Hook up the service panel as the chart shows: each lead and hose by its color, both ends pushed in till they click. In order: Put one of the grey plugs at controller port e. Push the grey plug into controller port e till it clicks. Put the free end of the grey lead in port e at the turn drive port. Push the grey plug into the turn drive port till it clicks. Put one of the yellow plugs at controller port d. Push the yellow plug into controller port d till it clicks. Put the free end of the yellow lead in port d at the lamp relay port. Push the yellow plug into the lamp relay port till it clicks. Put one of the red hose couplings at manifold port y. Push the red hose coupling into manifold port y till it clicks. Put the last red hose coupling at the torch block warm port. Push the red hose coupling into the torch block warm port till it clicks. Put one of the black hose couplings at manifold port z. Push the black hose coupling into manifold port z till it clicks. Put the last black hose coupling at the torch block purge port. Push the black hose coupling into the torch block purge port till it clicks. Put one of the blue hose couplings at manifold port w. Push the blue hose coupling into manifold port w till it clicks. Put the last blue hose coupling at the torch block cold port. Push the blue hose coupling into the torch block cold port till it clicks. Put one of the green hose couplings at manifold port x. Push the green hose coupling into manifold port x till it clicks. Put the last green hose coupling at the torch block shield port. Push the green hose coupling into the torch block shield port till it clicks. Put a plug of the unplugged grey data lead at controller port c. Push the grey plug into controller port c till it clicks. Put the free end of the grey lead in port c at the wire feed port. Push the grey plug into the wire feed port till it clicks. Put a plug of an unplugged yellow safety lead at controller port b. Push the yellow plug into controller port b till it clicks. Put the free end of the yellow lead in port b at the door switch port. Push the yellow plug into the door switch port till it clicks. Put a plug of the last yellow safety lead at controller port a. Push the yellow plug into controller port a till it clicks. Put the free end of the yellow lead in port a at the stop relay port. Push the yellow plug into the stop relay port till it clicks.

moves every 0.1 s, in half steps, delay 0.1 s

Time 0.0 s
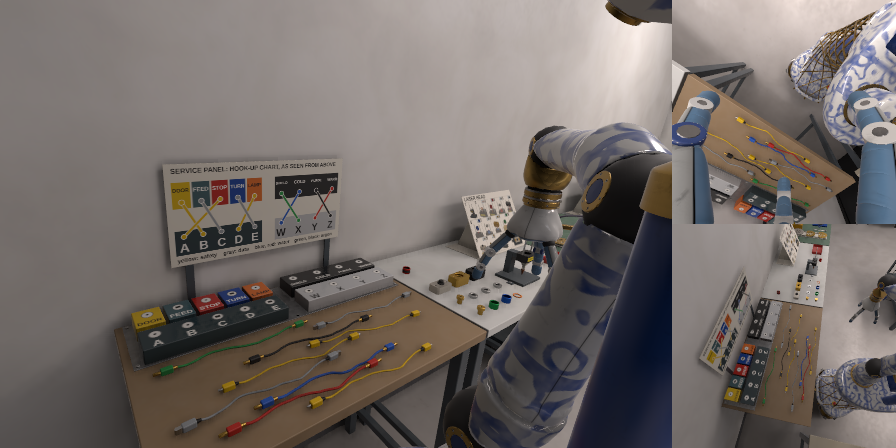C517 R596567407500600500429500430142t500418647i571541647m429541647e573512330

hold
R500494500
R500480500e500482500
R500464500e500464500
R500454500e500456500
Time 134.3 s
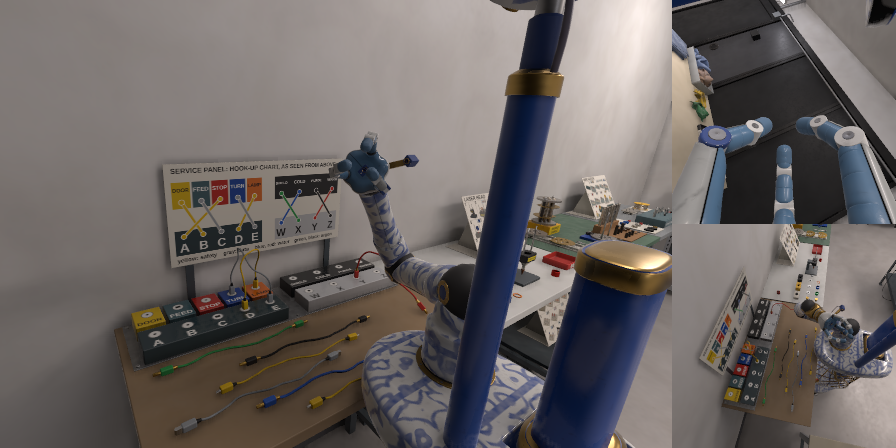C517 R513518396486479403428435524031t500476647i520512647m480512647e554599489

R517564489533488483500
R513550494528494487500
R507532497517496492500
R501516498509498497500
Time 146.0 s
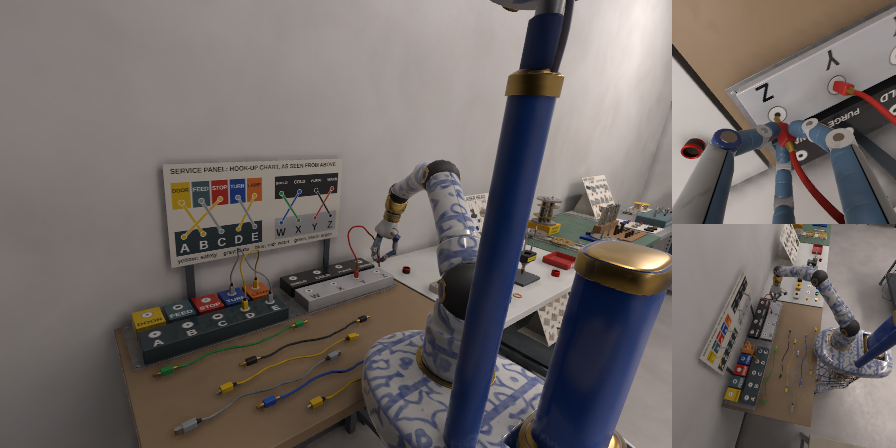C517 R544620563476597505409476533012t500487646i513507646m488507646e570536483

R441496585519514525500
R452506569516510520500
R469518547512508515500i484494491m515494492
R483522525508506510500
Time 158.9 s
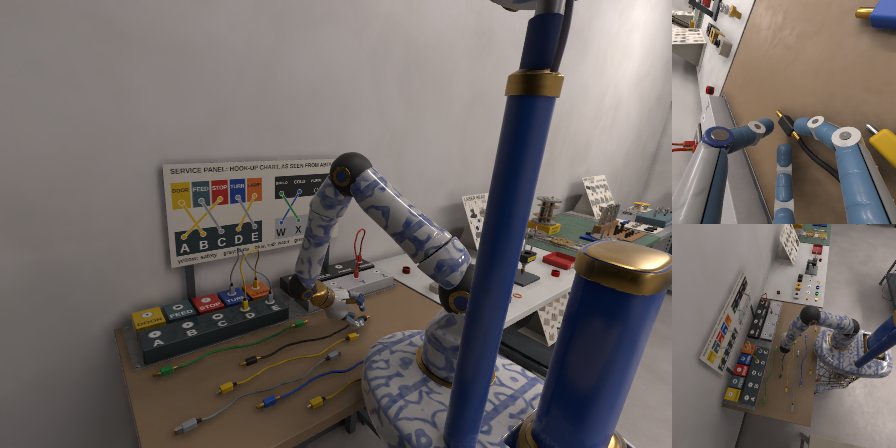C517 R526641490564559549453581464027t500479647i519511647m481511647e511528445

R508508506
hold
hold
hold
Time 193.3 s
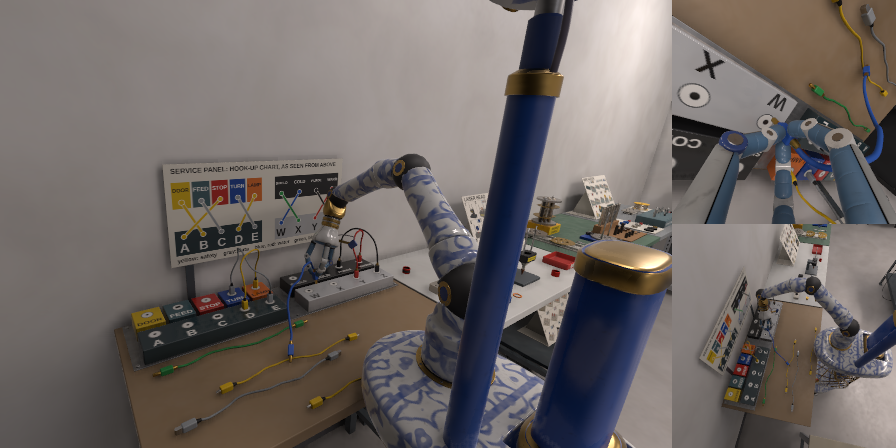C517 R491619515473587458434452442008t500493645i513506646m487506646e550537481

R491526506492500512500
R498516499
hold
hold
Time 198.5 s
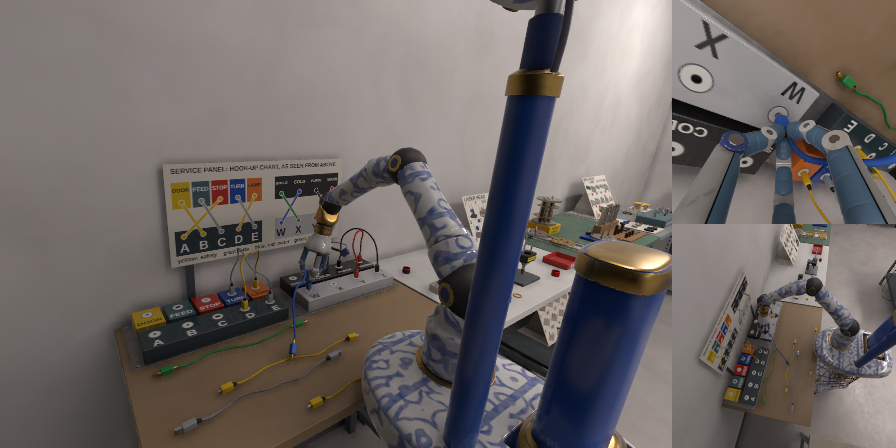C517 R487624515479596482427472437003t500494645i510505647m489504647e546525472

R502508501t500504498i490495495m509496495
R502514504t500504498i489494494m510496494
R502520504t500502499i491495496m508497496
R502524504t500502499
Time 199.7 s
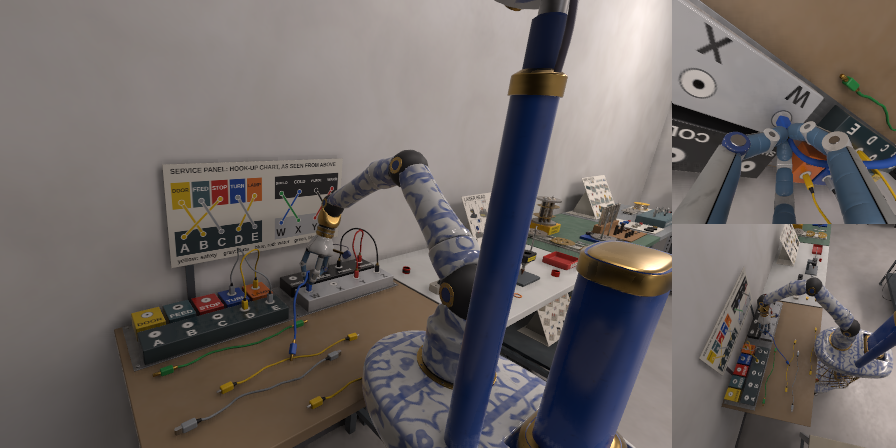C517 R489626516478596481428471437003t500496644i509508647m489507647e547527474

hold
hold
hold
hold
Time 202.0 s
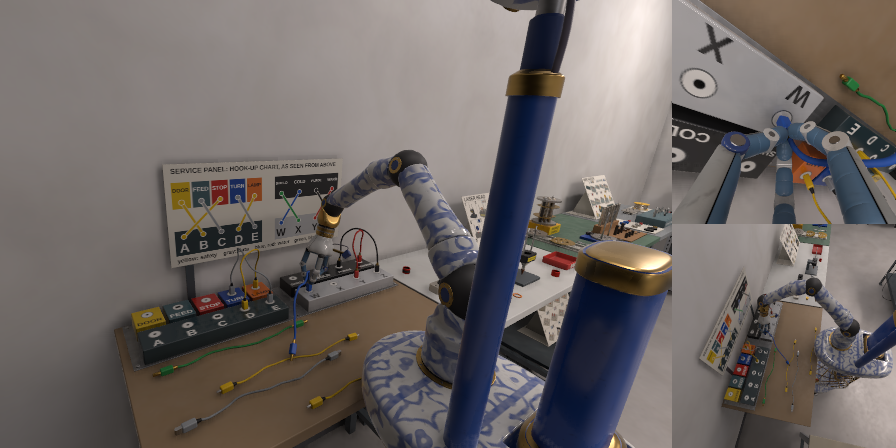C517 R489626516479596481428471437006t500493645i510508646m489506646e547527474

R502502504t500484502i510504500m490505500
R501496503i510503500
R504484505500502500500i505502501
R512474508498506499500i501501500
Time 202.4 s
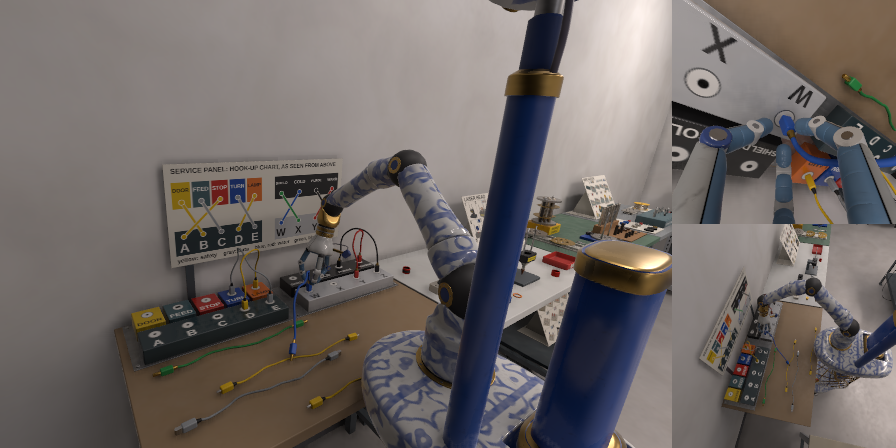C517 R489625517479596481427472437030t500477647i521512646m480511646e547527473

R519460508497512498500
R522450503492518497500
R521456483486530496500
R517470461483540493500
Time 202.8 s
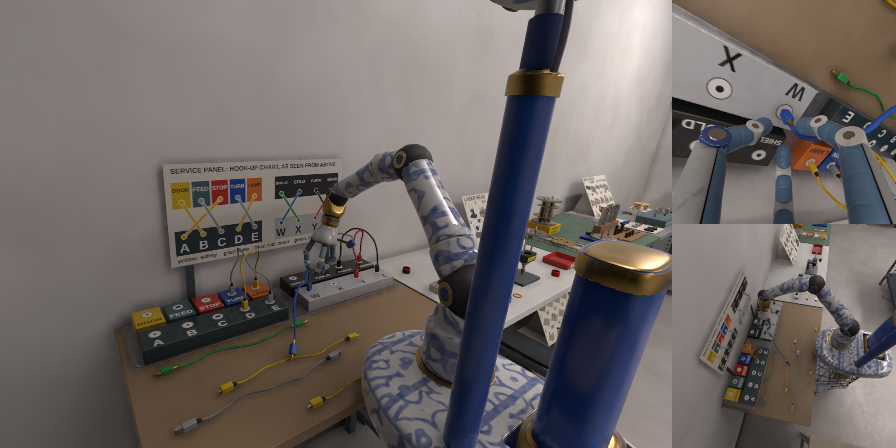C517 R493616516478595479418470451031t500477647i520512646m479511646e550521470

R513482441479548491500
R508490426476554489500
R507494421474554488500
R506496422476554486500
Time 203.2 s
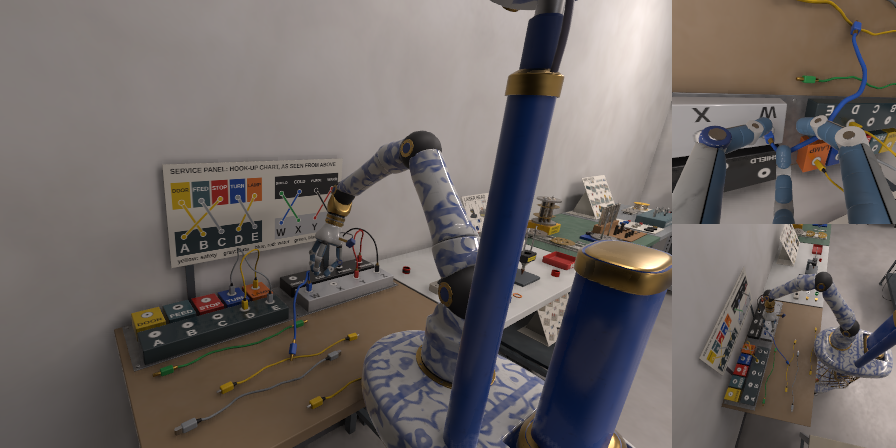C517 R495613502475593473404472491031t500477647i520512646m479511646e551513462

R503500423474554485500
R499506425474554485500
R494512426474552485500
R488518427474552485500
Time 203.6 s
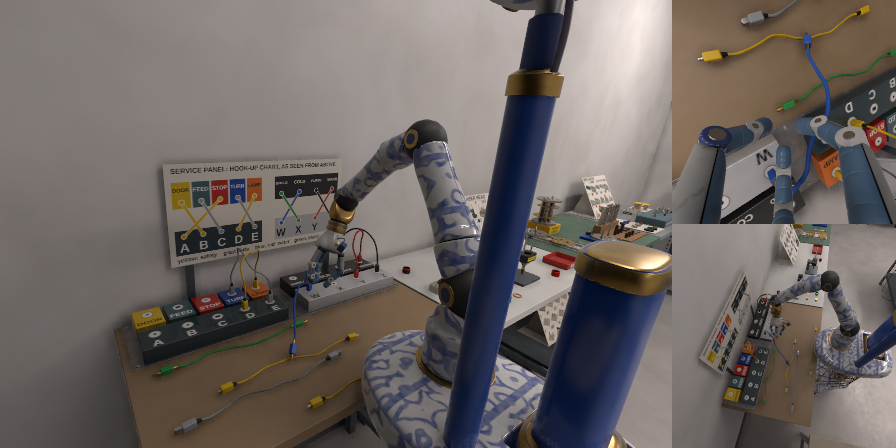C517 R495614485473590467407485535031t500477647i520512646m479511646e551508455

R487522426472552484500
R486524428473550482500
R485524430473550482500
R486524431472550481500
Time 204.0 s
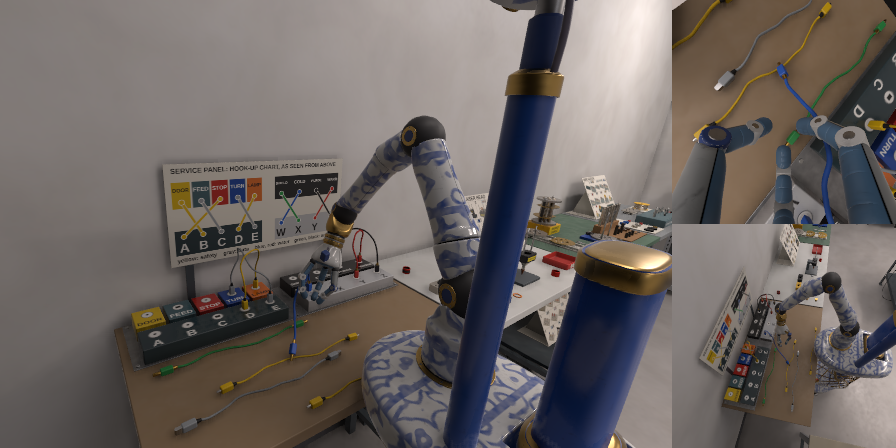C517 R491619469470587460428506569031t500477647i520512646m479511646e548506452

R487528441475544483500
R486530452480536487500
R491528467485524490500
R495522482492514494500
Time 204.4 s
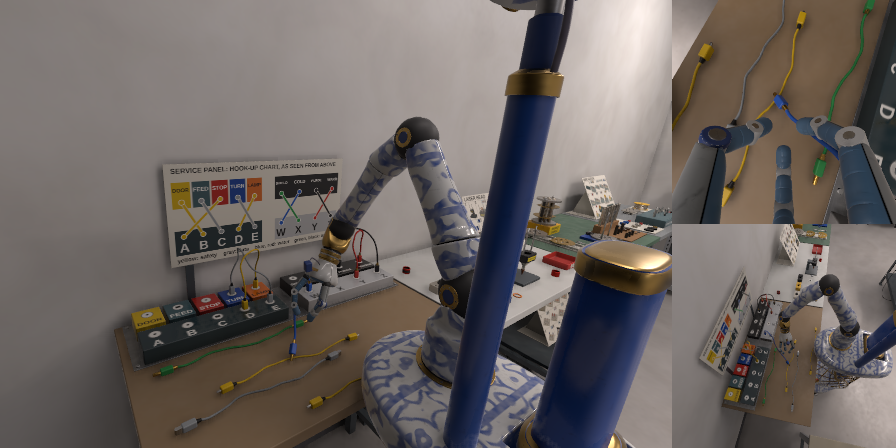C517 R488625458468584456450525583031t500477647i520512646m479511646e544508452

R497512493497506498500
hold
hold
hold
R500506493502498501500
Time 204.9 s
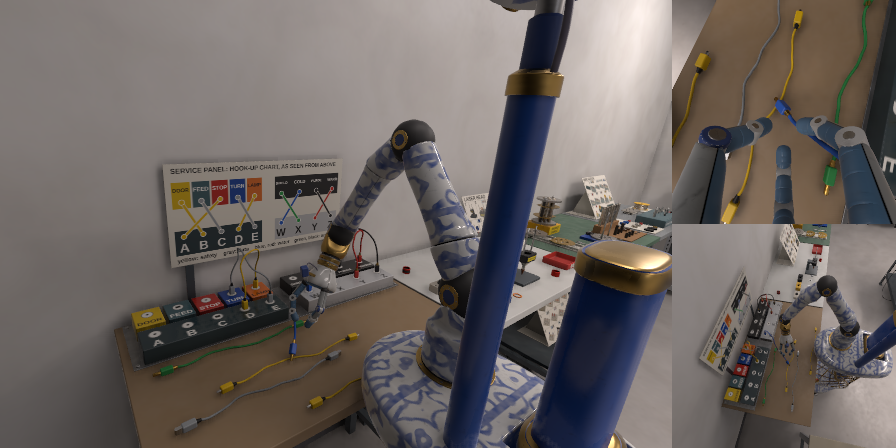C517 R488627457467583455453527584031t500477647i520512646m479511646e544509453

R498516484502496501500
R494528472502494504500
R492534466503494507500
R490536472504494505500
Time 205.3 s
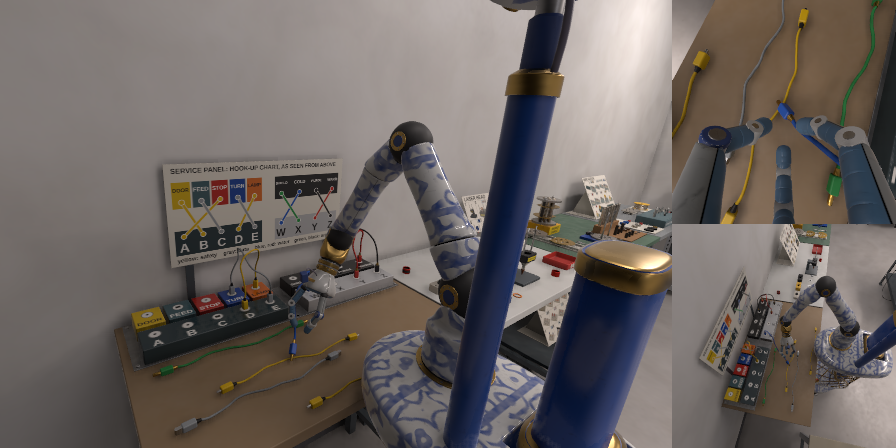C517 R487631452467583455450525583031t500477647i520512646m479511646e542511455

R488536478
R484530487e479520513
R484524494e481518511
R489518498e487514508
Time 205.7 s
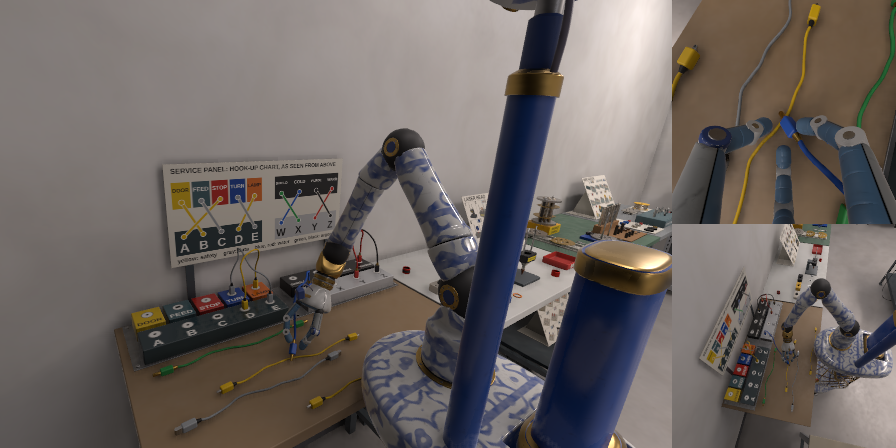C517 R484638448467583455447523582031t500477647i520512646m479511646e538515458

R494512498e494510506
Re498504503
hold
hold
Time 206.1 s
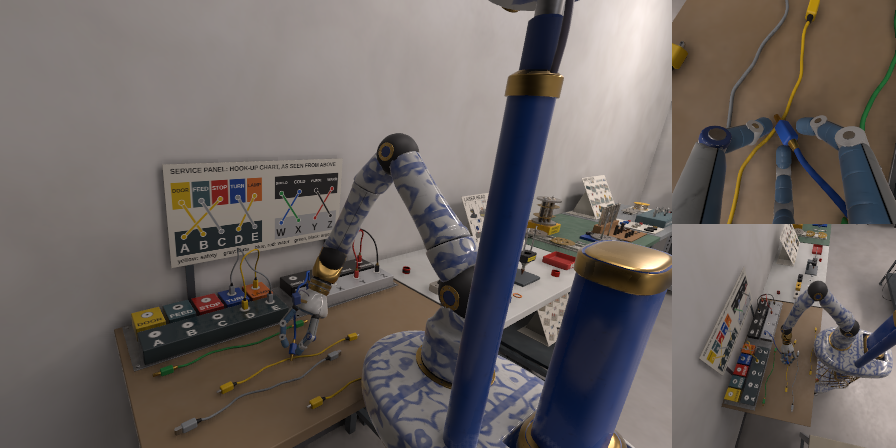C517 R483641448467583456447523582031t500477647i520512646m479511646e537517459

hold
Rt500505500i497498500m504498500
hold
Rt500505500i497498500m504498500
Rt500505500i496498500m504498500
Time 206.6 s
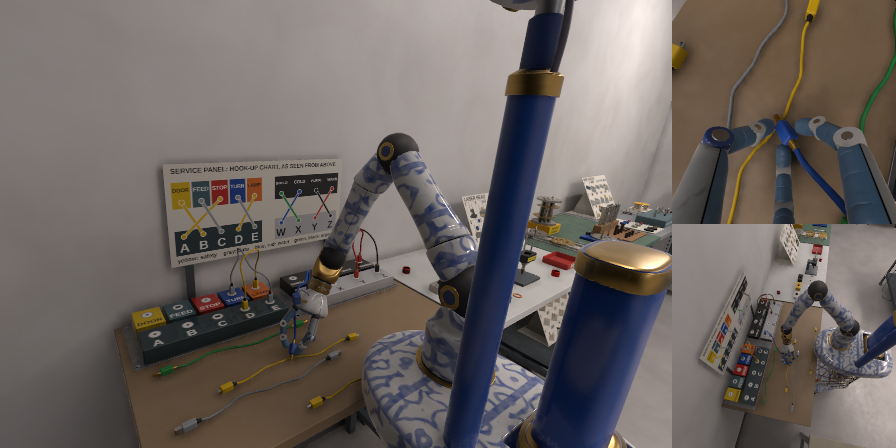C517 R483641448467583456448523582024t500481647i518511646m482510646e537517459

Rt500505500i496498500m504498500
Rt500505500i496498500m504498500
Rt500505500i496497500m504498500
Rt500501499i499499499m501499499
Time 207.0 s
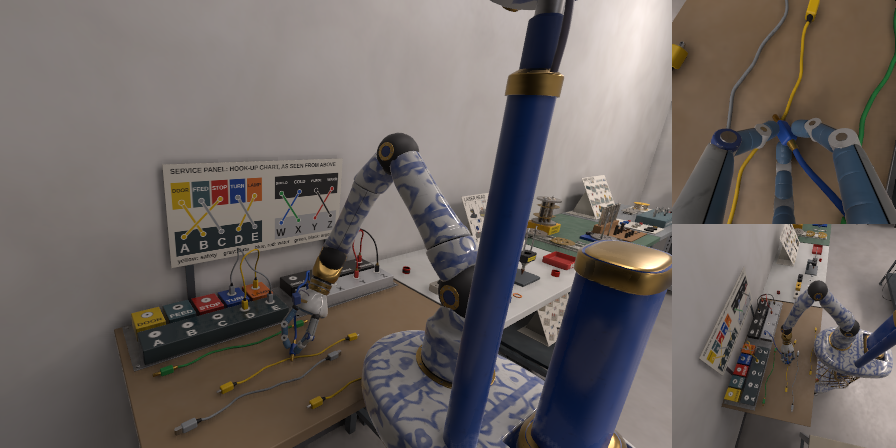C517 R483641448467583456448523582016t500486647i515509647m486508647e537517459

Rt500504498i495496497m505497497
Rt500507496i491494495m509495495
Rt500508496i489494495m510495495
hold
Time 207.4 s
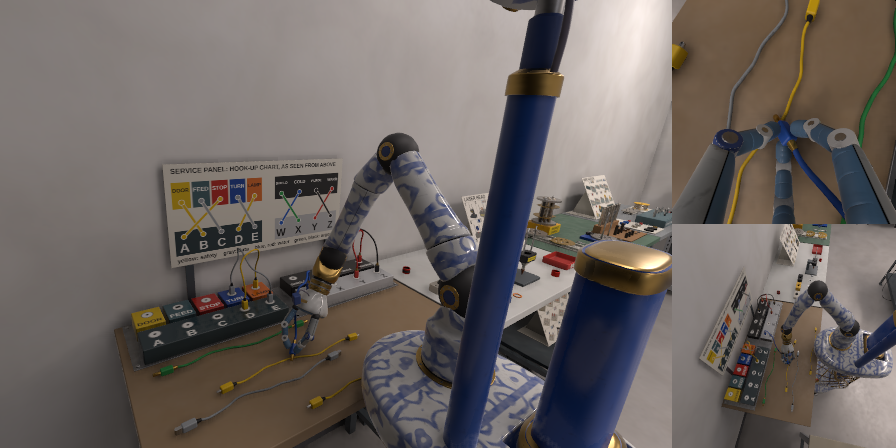C517 R483641448467583456448523582013t500487646i514508646m487507646e537517459

Ri490495495
hold
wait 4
R500490500502498501500t500510495i486494493m513494493
R502478504503498502500i486493492m514493492
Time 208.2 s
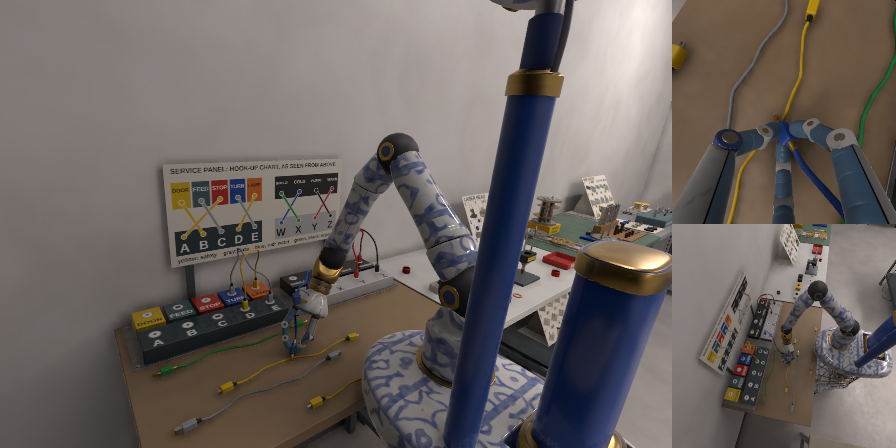C517 R483640448467583456447522582011t500489646i514508646m487507646e537516459

R506464513505496503500i485493492
R512456529510492507500t500505498i490495495m510496495
R522460560516488508500
R530466588522486510500i489496495
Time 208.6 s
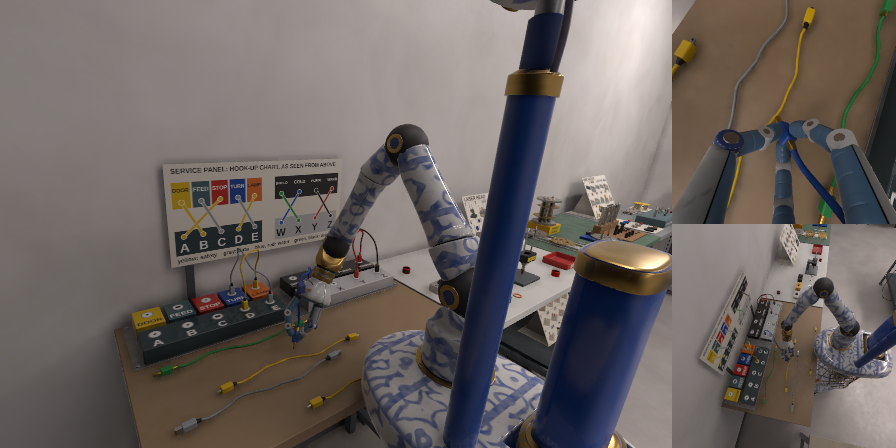C517 R485631456465585461442513580011t500489646i514507646m487507646e543510454

R536474608527482511500t500506497i488495494m512495494
R538478619529480510500t500505497i489496494m510496495
R542480624529480510500t500506496i487495493m512496494
R540480623531480511500t500507496i486495492m513495493
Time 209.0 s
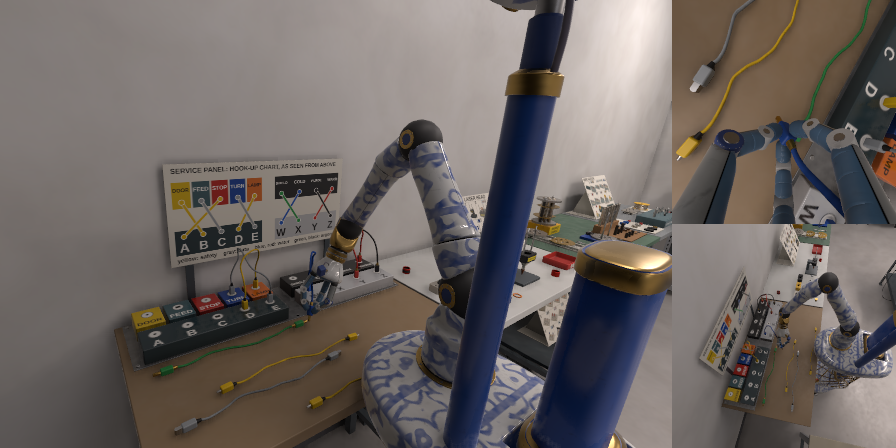C517 R494626481463589474430492571011t500489645i513507646m487507646e550509456

R533480623532480509500t500509496i485494492m515494492
R522480625532480507500t500508496
R505482626532480507500i484494492
R493482625533480505500
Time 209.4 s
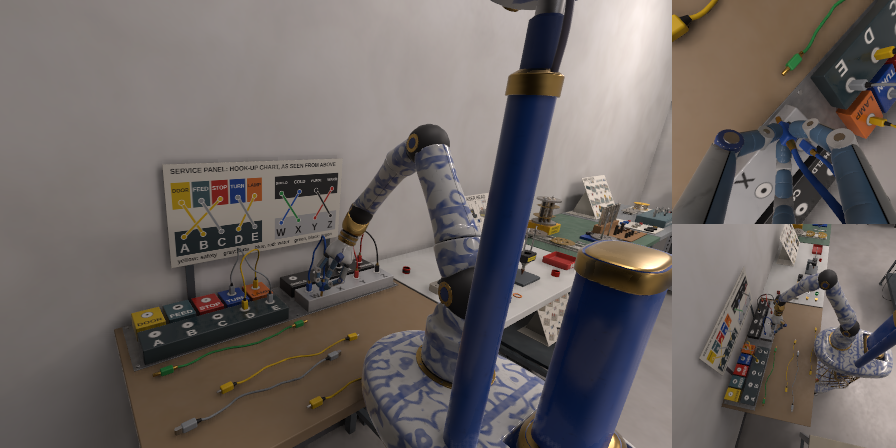C517 R499622509460591489421472555010t500490645i513507646m488507646e554512462

R485482627533480505500
R481482626533480505500i484495491
R480486624532480502500
R481492612531482501500
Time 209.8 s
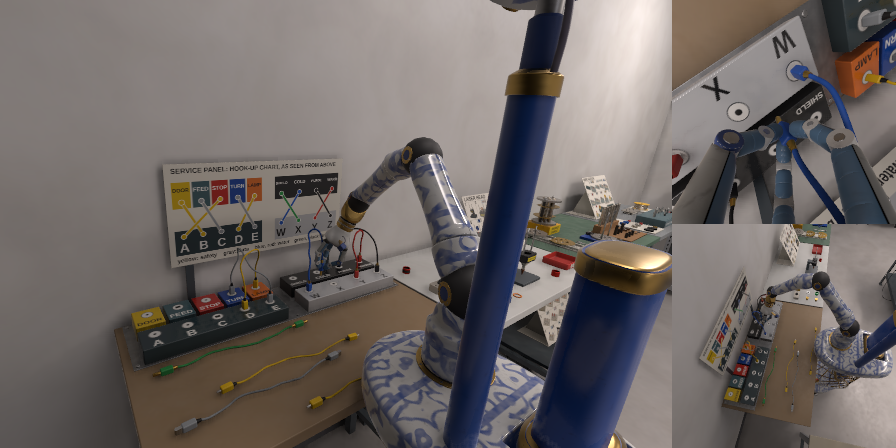C517 R496618537459591503415460534010t500490645i513508646m488507646e553521471

R481508586525486502500
R485522555519490503500
R488526526513494502500
R491522506
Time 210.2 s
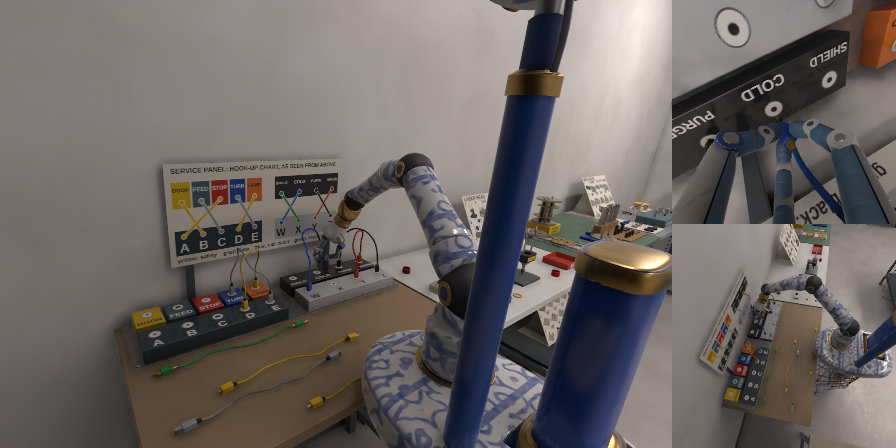C517 R494622550458590512413456520010t500490645i513508646m488507646e551530477

R496512499t500505498i485496493m513495494
R498504499502502501500t500503499i487497494m511496495
R500500500
Rm512496494
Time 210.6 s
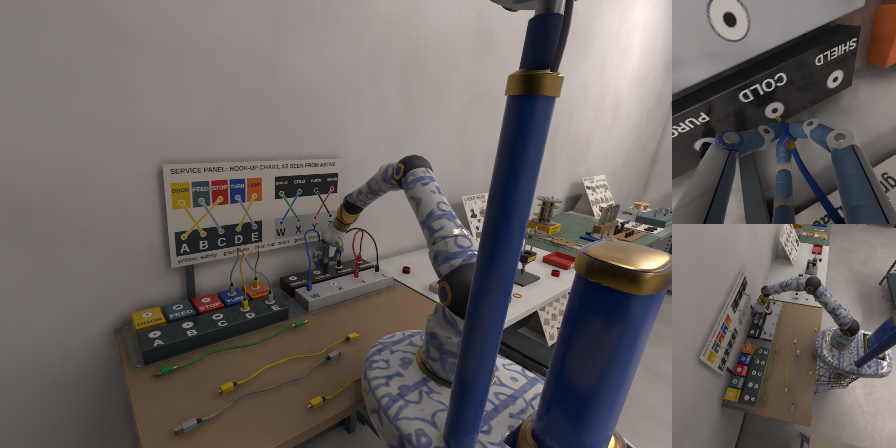C517 R493623551457589514413455520011t500489646i513508646m487507646e551530477

hold
R498504499498500496500i487498494
R499510497495500489500
R497512498495500489500
R498512499
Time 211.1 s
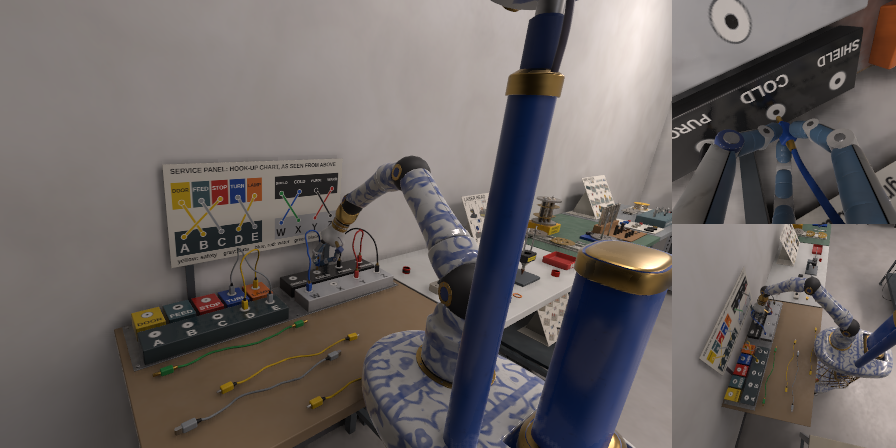C517 R493625550461592511411460521011t500489646i513508646m487507646e548532478

R500510500
R500512500
R498512499
R501512498
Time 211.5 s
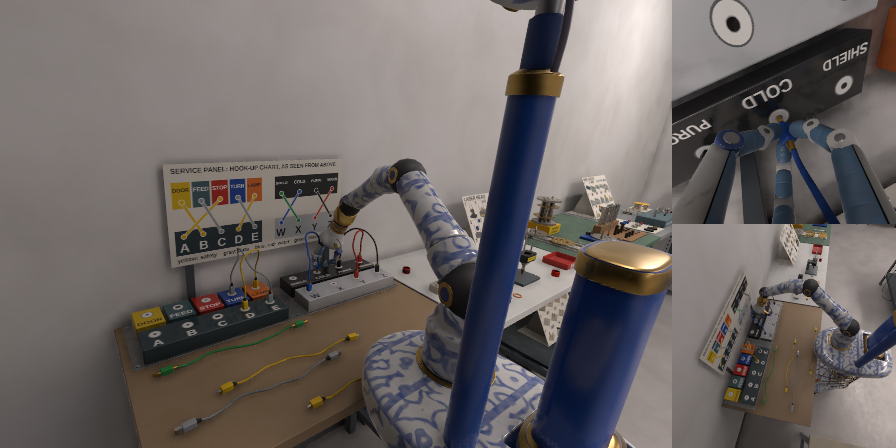C517 R493627550462592511411461521011t500489646i513508646m487507646e548533478

R501510498t500504498i485497493m514495493
R500508500t500505498i484496492m515494492
Rt500506497i482495491m516493491
Ri483495491
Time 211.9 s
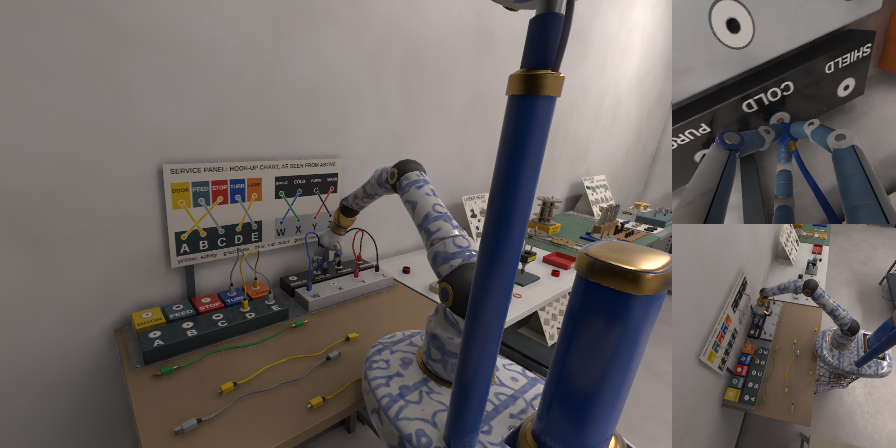C517 R493628550462592511411460521011t500491645i513509646m488508646e548533478

hold
R499506502496500499500t500505498
R498506503491500499500t500504498
R499508502495500497500
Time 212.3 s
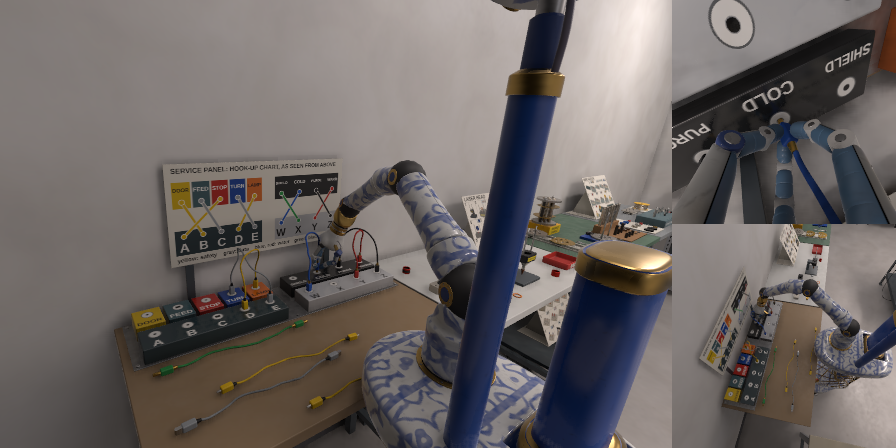C517 R493628550462592509411461522010t500491645i513509646m488508646e548534479

R497506498502500494500m516494491
R498502496505500496500
R502504497506500502500
R503504499503500507500t500503498i484496492m514495492
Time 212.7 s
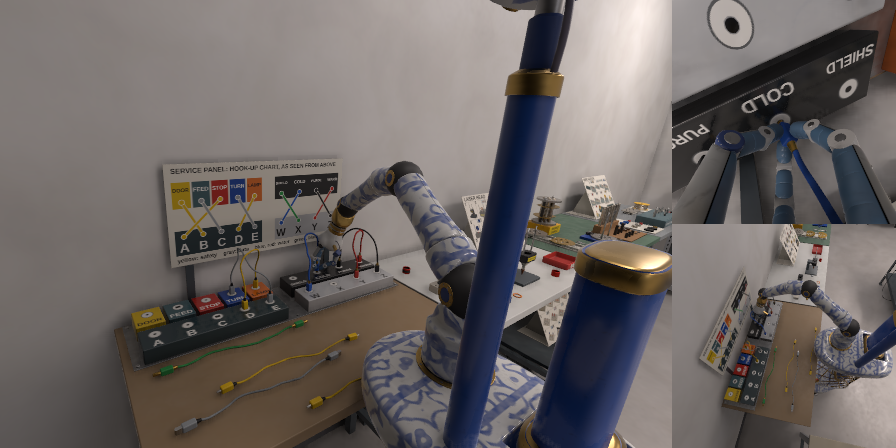C517 R493629550464592511410462521010t500491645i513509646m488508646e547534478

R503504502497500508500t500504498i483496492m516494492
Rm517494491
R499504502499500497500i483496491
R498504499499500494500
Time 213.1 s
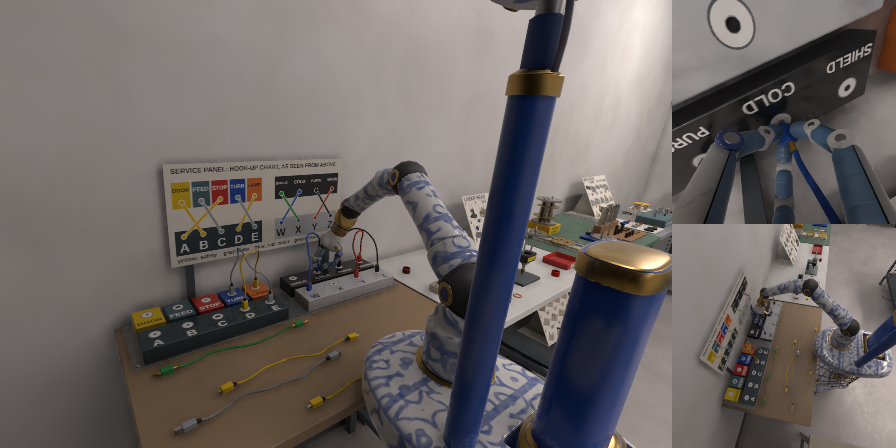C517 R493629550461592510411460521011t500490645i513509646m488508646e548534479

hold
Rm516494491
hold
Ri484494492m516494492
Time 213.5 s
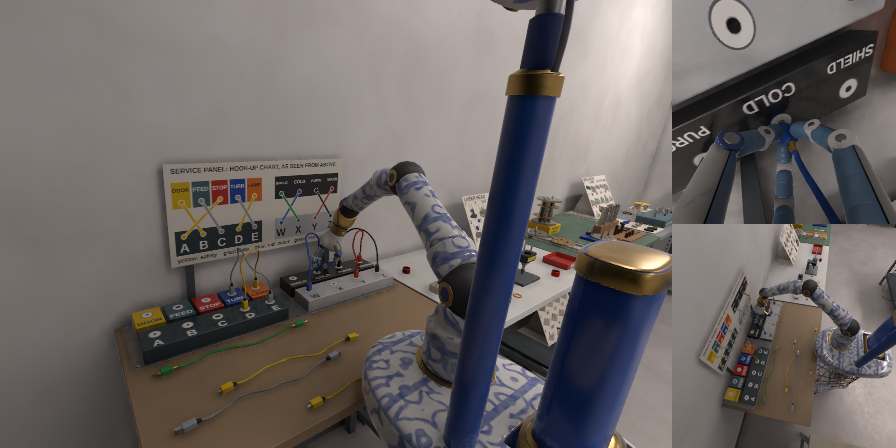C517 R493629550462592510410461522011t500490645i513509645m488508646e548535479

R500502500t500502500i492498497m508497497
R498500499t500499500i500501500m500500501
R497494501498500496500i501501500m499500500
R496488499497500491500t500498499m499501499
R494480501497498486500t500498499i501501499m499501499
R494476501496498485500t500498500m498502500
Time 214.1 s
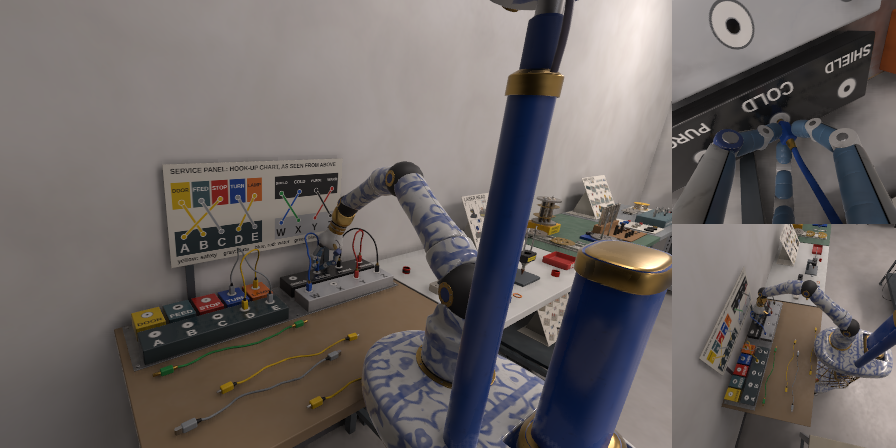C517 R493627550467594508409466522015t500488645i515510646m486509646e544535478

R496484502496500488500i501502500
Rt500499500i500501500m501500500
R500498500i499500500m501499500
Ri498499500
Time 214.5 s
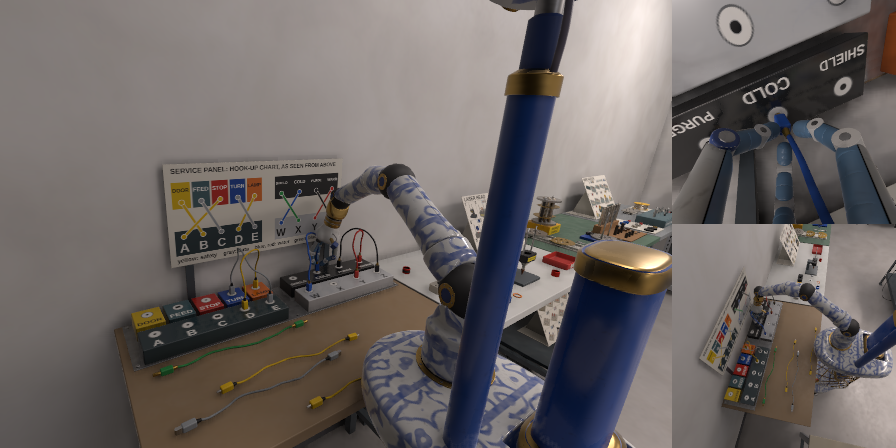C517 R492625551473596506407472522018t500486645i516511645m485510646e542536478

hold
hold
Rt500497502i500498501m501499501
Ri499497501m503498501
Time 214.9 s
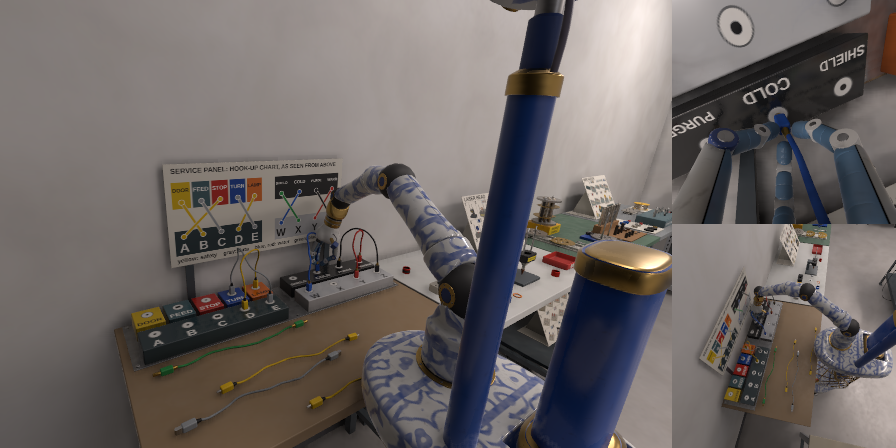C517 R492624550473596506407472522017t500485645i514510646m485509646e542536478

Ri498497501
Rt500499500i496498500m505497500
Ri496498500m505497500
Ri495498500m505497500
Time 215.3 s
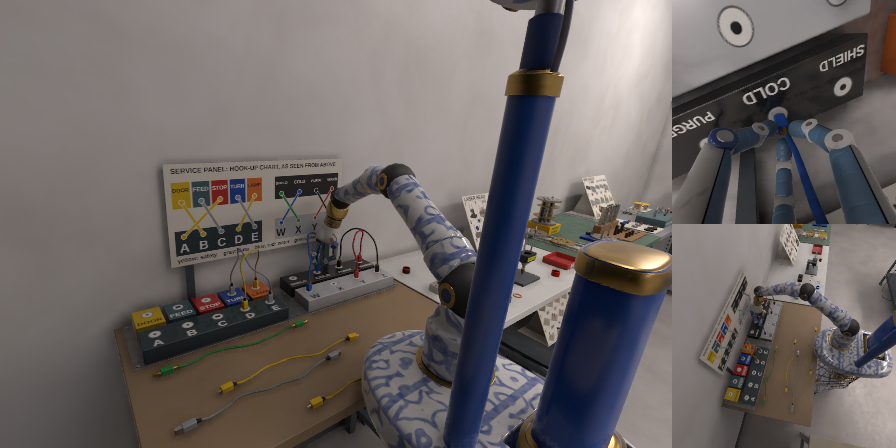C517 R492624550473596506407472522013t500483647i512507647m490506647e542536478

Ri499500500m505497500
Rm506497499
R500500500t500505498i493496496m506496496
Rt500507497i490494495m508495494
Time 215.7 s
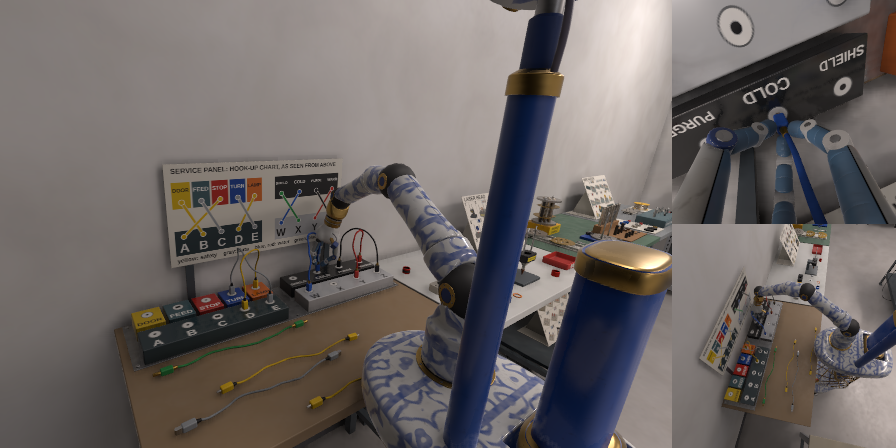C517 R492624550473596506407472522009t500483646i512506647m494504647e542536478

Rt500506498
R501506498m506496496
R503512499t500506498i490495495m507496496
R504516498t500507497i489494494m508495495
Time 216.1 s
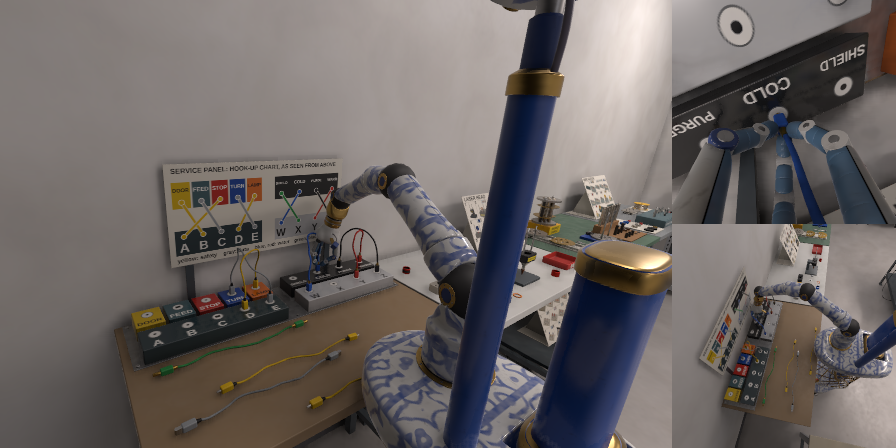C517 R492625551473596507407472522007t500485646i510506647m494504646e542536478

R504522498t500507497m509494494
R504528498t500507496i488492493m510493493
R504532498t500508496i487491492m511492493
R505532496t500506497i489492494m510492494
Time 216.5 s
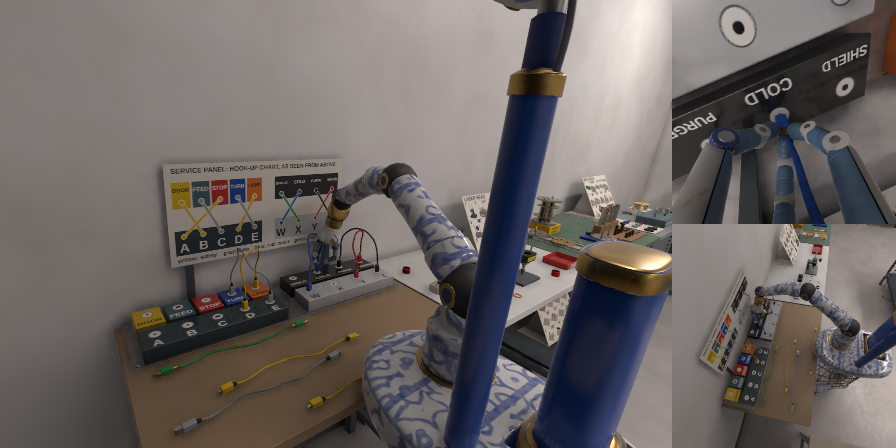C517 R493625550472596507407471522006t500486645i510507646m494505645e542536478

R506532494t500502499i493494496m506494497
R507532497
R506532499
R506532499t500503499i492492496m507492496
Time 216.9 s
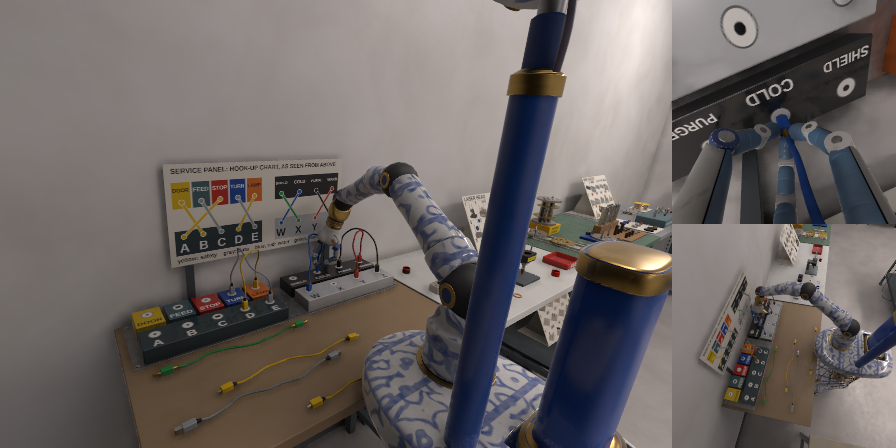C517 R493625550472596508407471522008t500487645i510509646m495507645e543536478

Rt500504499i490491496m508492496
Rt500504498i489491495m509491495
Rt500505498i488490494m510490494
Rt500501499i492492496m506493497
R502532497t500501500
R499532497
R500532500m506492497
R502532501t500503499i491492496m507492496
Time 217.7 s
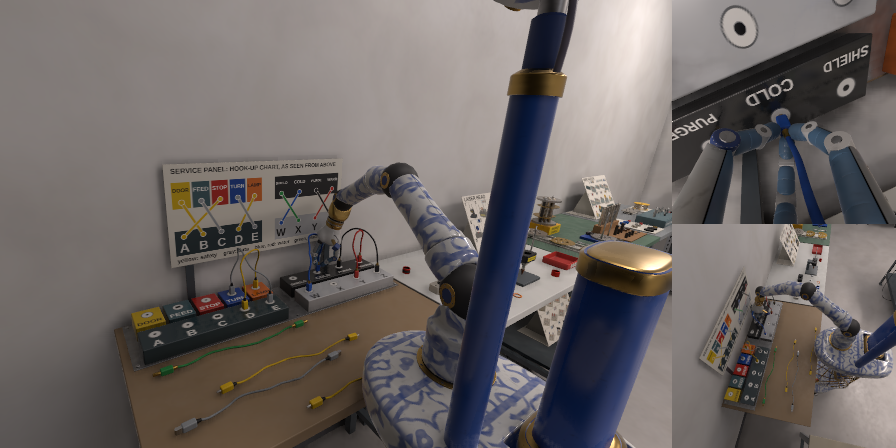C517 R493625550472596507407471522007t500487645i510509646m494507645e543536478

R504532501t500504498i490491495m508492495
R507532500t500505498i489491495m509491495
R506532499t500502499i492493497m506493497e487512501
R502532497e486512500
